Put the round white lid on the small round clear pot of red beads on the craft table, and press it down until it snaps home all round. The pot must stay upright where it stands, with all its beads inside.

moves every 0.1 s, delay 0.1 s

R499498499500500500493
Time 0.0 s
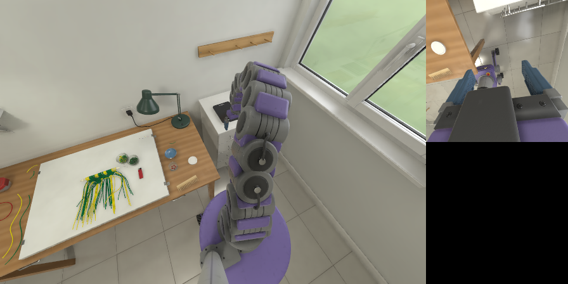C557 R530676390500600499593500537094e533569350

R493502496
R484508491
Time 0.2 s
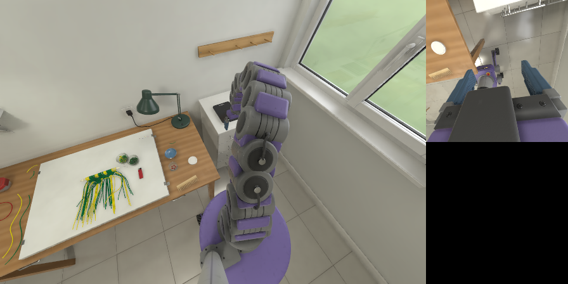C557 R529676390500600499593500537088e533569351

R472514487
R462519485
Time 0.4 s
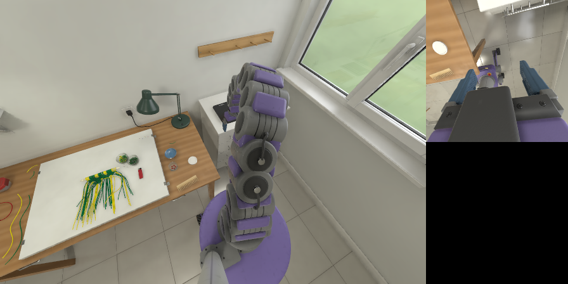C557 R525679388500600499593500537087e531570351

R457521484
R455522483
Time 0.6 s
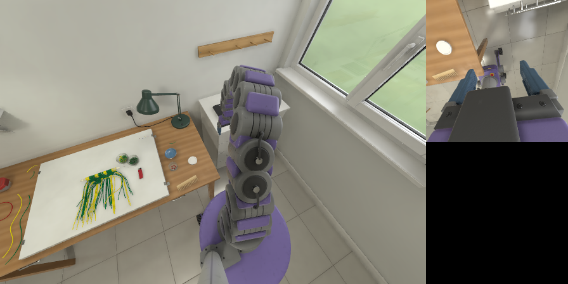C557 R516684385500600499593500537087e524572351

R455522481
R456522482
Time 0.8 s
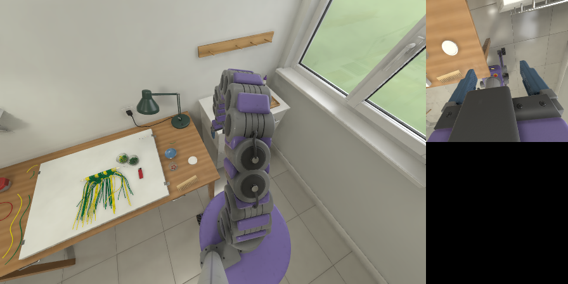C557 R506689382501600499593500537087e516574352

R457523483
R455524483
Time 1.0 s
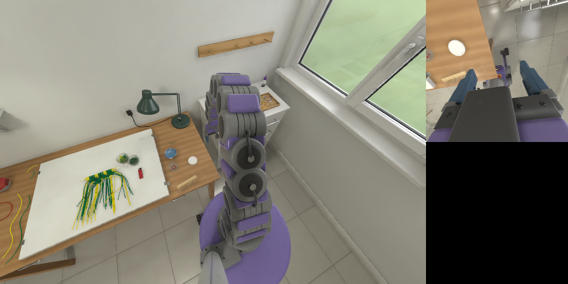C557 R497694378501600499593500537087e508577352

R456523484
R458522485
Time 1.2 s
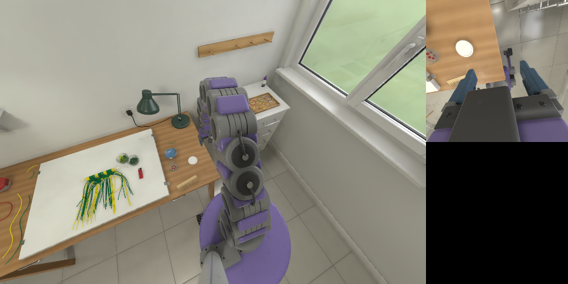C557 R487700375501600499593500537087e499582351

R459523486
R460526486
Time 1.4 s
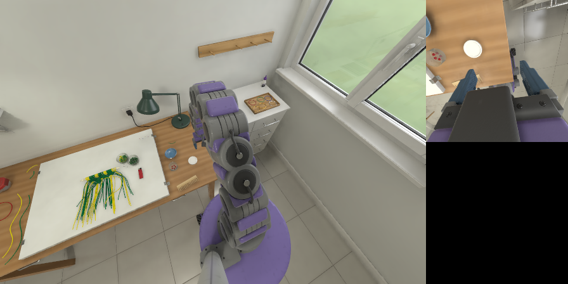C557 R478705372501600499593500537087e490586351

R462529485
R465531486
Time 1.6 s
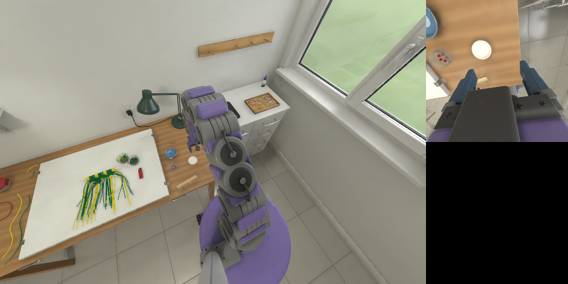C557 R470711369501600499593500537087e482591350

R474533488
R485534493501500501500
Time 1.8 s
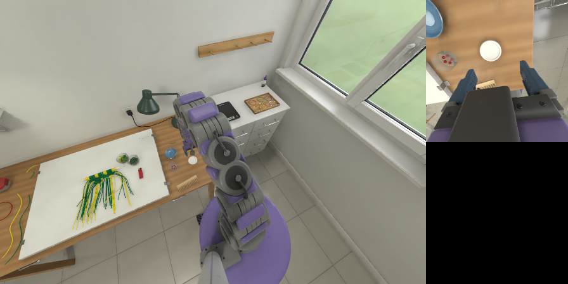C557 R462719366501600499593499537087e474598349

R494528497
R499520498
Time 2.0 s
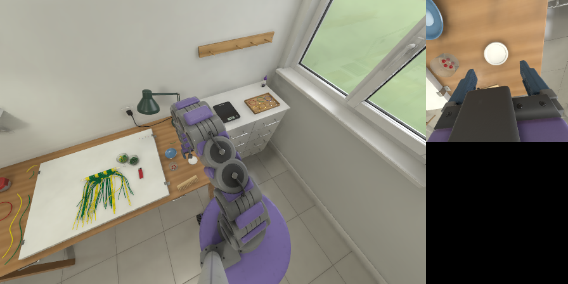C557 R460726365501600499593499537087e470605349

R501511500
hold
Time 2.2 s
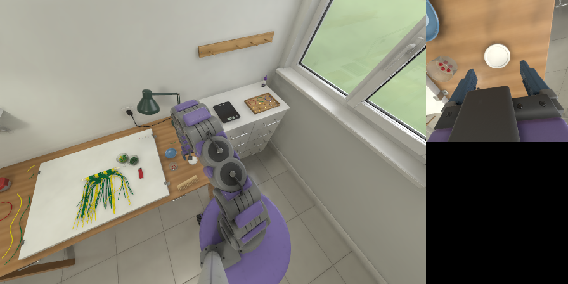C557 R459730365501600499593500537087e469609350

hold
hold
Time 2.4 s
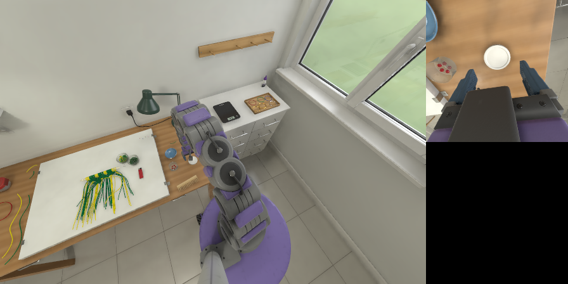C557 R459730365500600500593500537087e469610350

R501499499
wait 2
R502498499
hold
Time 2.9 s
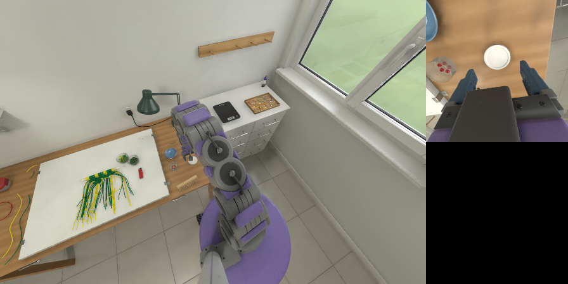C557 R459730365500600500593500537087e469610350

hold
R501500500
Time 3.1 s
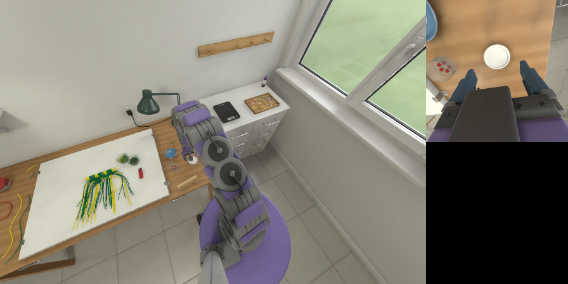C557 R460730365500600500593500537087e469610350

R502511500
R503523500
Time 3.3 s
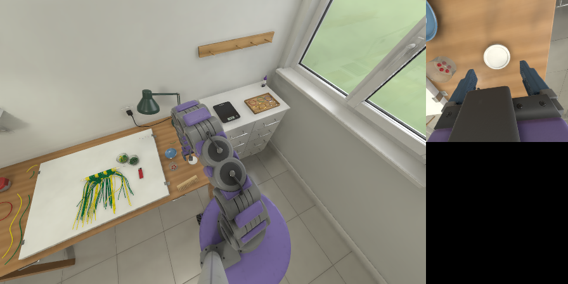C557 R460731365500600500593500537087e469610350

R504528501
R503525502
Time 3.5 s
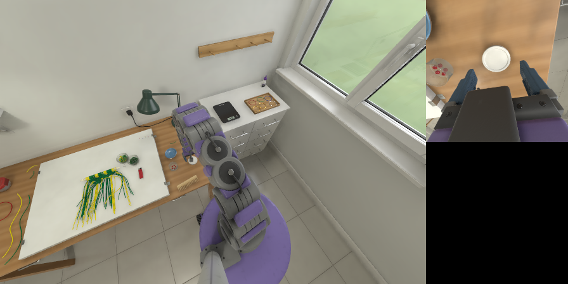C557 R460736365501600499593500537087e469615352

R502519501
R501514500
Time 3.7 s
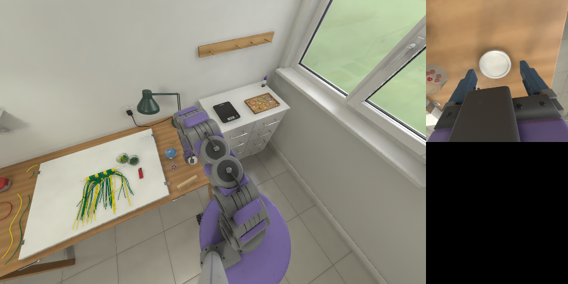C557 R461742365501600499593500537087e469621353

R501506500
hold
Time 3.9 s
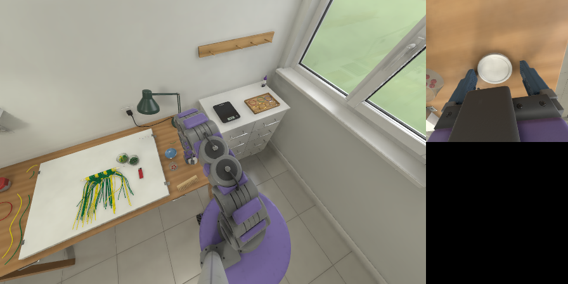C557 R461746366500600499593500537087e468625353

hold
hold
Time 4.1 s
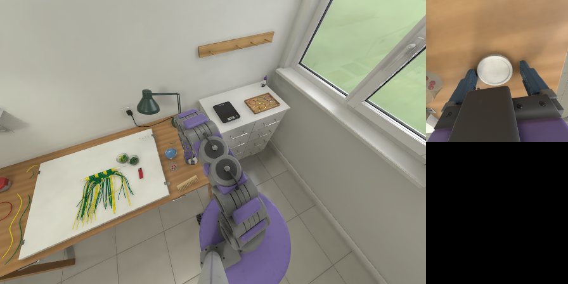C557 R461746366500600500593500537087e468625353

R501499500500500500460
R501499500500500500460
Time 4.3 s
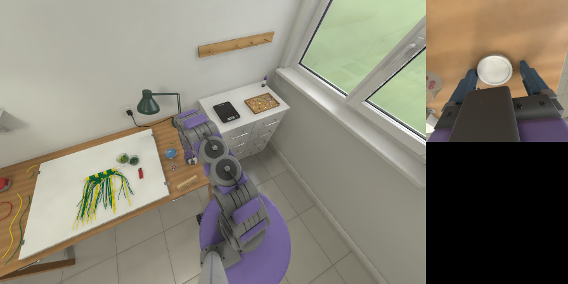C557 R461746366500600500593500537087e468625353

R501499500500500500460
R501498499500500500460
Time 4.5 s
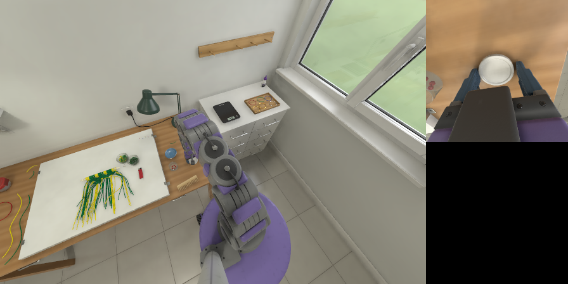C557 R461746366500600500593500537070e468625353

R501498499500500500490
R501499500500500500490
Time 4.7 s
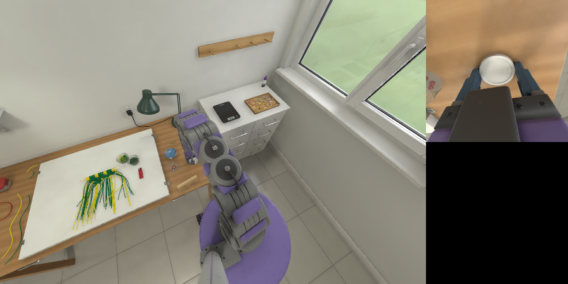C557 R461746366501600500593500537069e468625353

R501499500500500500490
hold
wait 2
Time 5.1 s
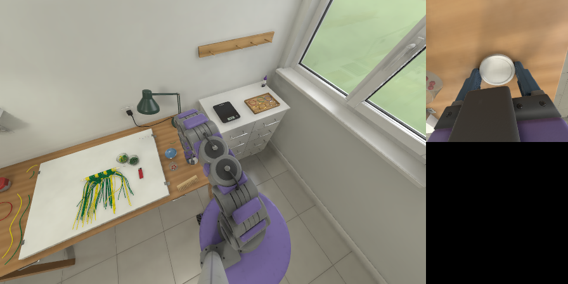C557 R461746366501600499593500537069e468625353

R501496499
R500486499
R498475499
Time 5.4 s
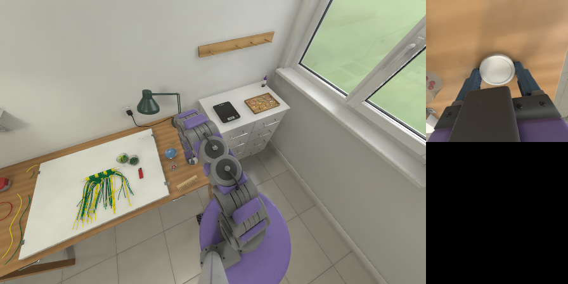C557 R461746366501600500593500537069e468625353

R491464498
R482460497
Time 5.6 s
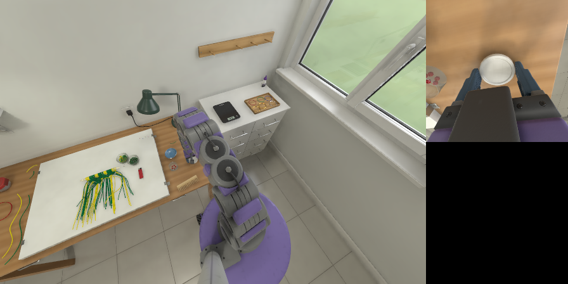C557 R460741365500600500593500537069e468620352

R469465494
R458475490
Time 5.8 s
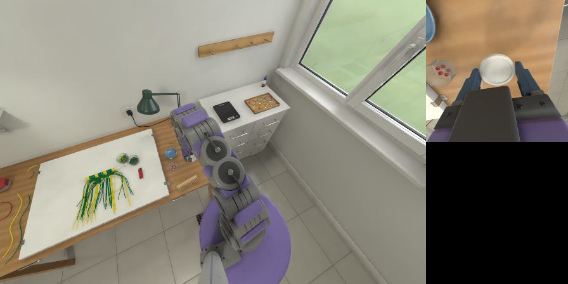C557 R457732365501600500593500537069e466612350

R451487489
R449494490
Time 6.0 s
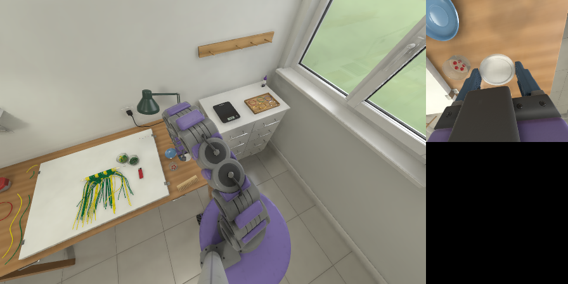C557 R448727363501600500593499537069e459608345

R455497489
R463496491
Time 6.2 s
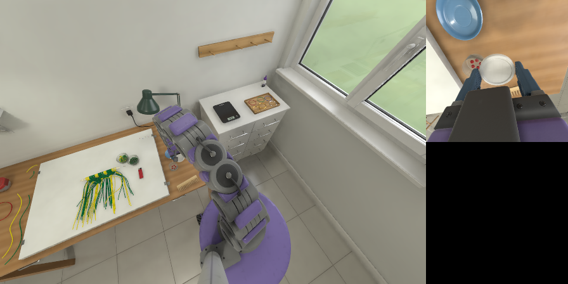C557 R436725361502600499593499537069e452608341

R475496492
R483495496
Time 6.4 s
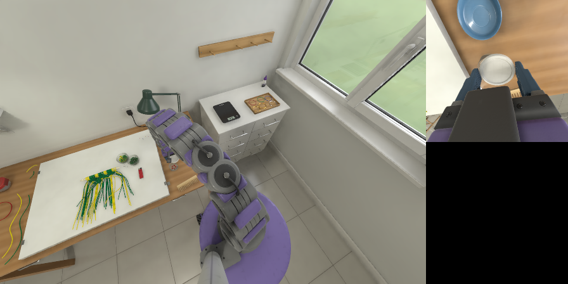C557 R428725359502600499593499537069e447609338

R492496499
hold
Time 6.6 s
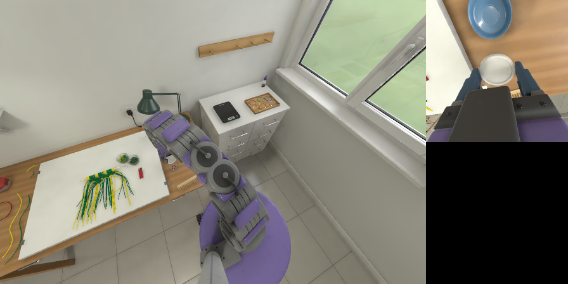C557 R424724358501600499593499537069e445609337

hold
hold
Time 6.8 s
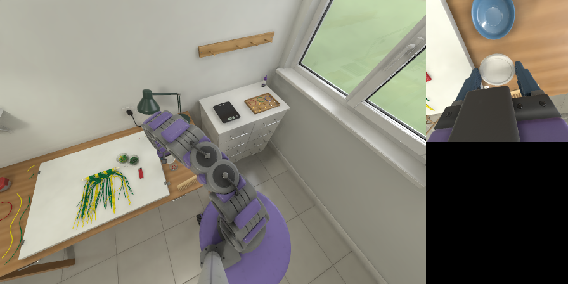C557 R423724358501600499593500537069e444609337

hold
R501498500
hold
R501498500
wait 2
R504505493
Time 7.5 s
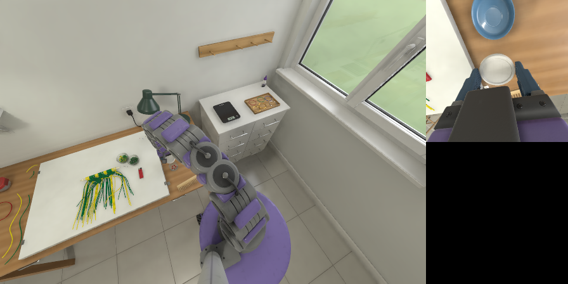C557 R423724358501600499593500537069e444609337

R507513486
R507518486
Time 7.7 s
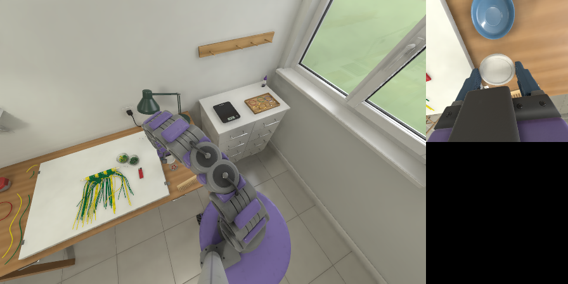C557 R424725357501600499593500537069e444610336

R507518490
R506515494
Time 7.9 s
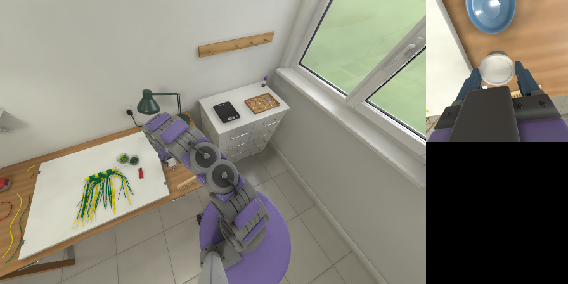C557 R425730354501600500593499537069e444613336

R503511497
R502506499
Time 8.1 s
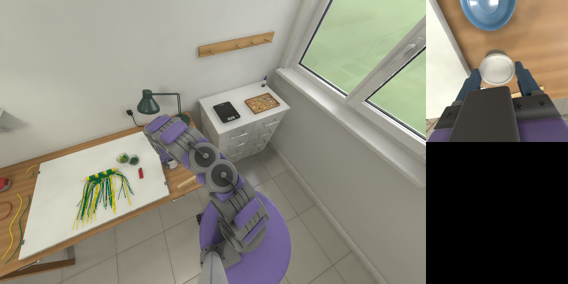C557 R426733353501600499593500537069e444615335

hold
hold
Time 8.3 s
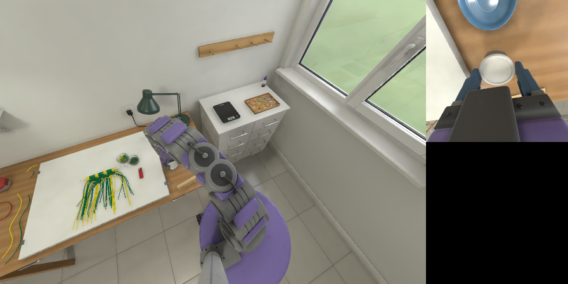C557 R426735352501600499593499537069e443617336

hold
R500500498
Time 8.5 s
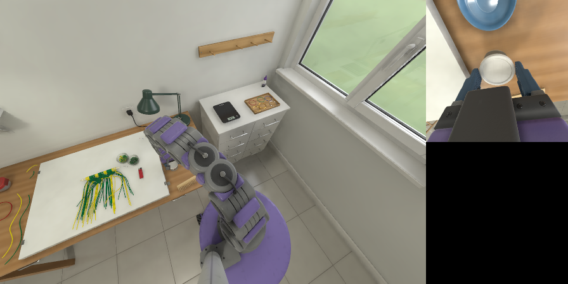C557 R426735353501600500593500537069e443617336

R499501496
R499502497
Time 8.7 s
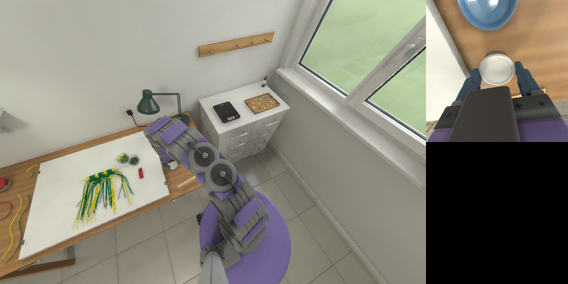C557 R426736352501600499593500537069e443617336

R500503499
R501504500
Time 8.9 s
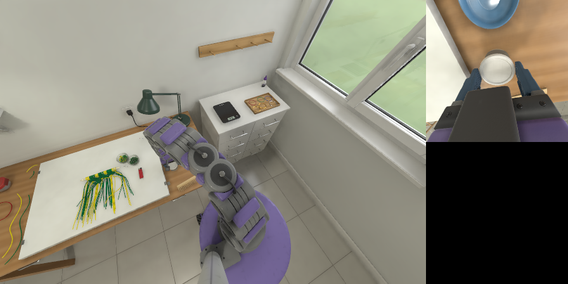C557 R426736352501600499593499537069e443618335

R502504500
R502505500
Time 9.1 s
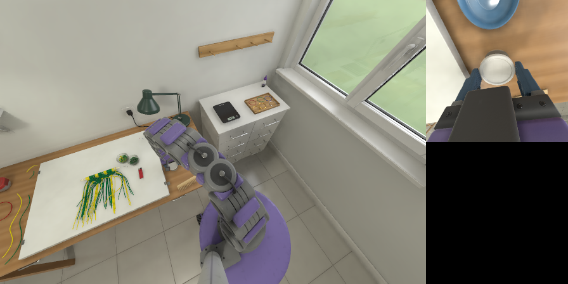C557 R426737352501600500593499537069e442619335

R501507500
R500506500
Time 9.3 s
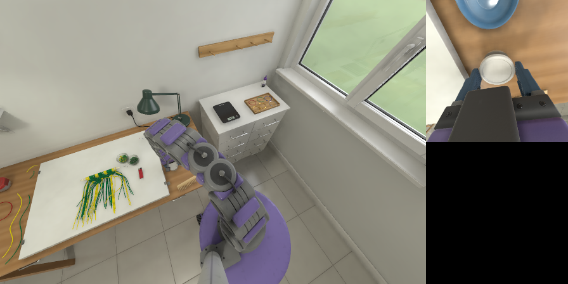C557 R426738352501600500593499537069e442620335

R500505499
hold
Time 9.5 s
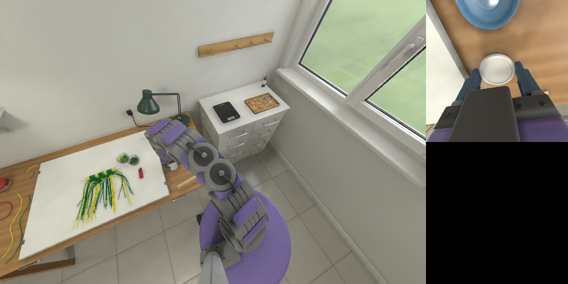C557 R426738352501600499593500537069e442621336

hold
R501501499
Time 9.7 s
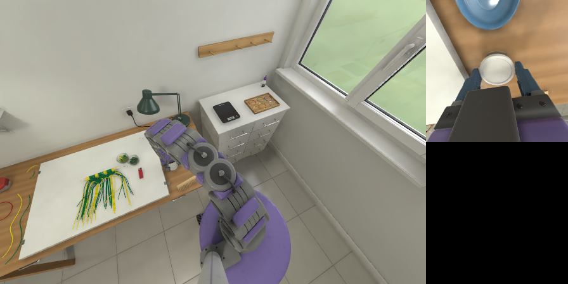C557 R425738352501600500593500537069e442621336

R501498498
R501495499
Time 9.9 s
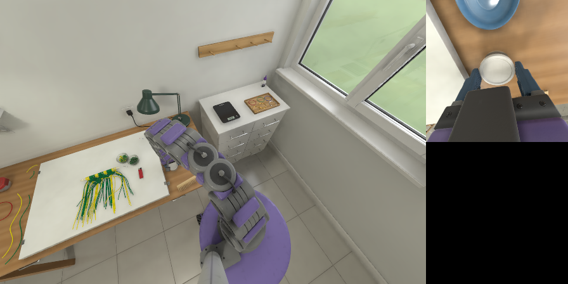C557 R426738352501600500593500537069e442620336

R501494500
R501494500
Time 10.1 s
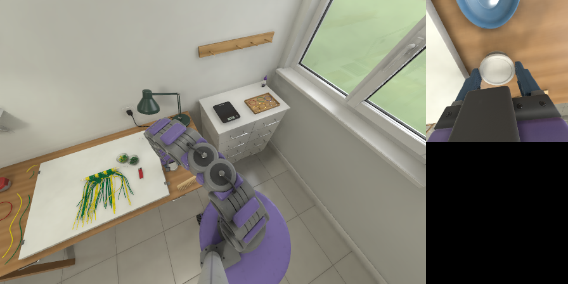C557 R426738352501600499593500537069e443620335

hold
hold
